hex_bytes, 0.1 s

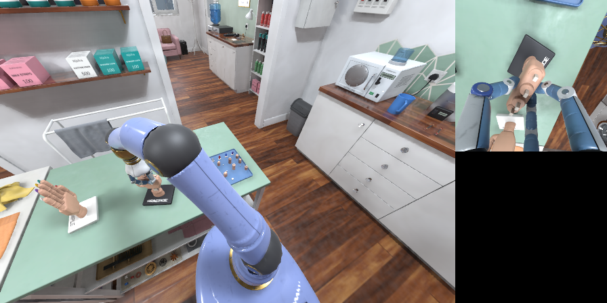R -348 572 370, -3 100 3, 7 3 -100, 19, tips 0 -29 147, 8 7 144, -11 7 144. Base. Camera 731, 0 72 69, 100 0 0

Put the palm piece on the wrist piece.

7FB7F7816800800800F87800800800800800800800800800800800800
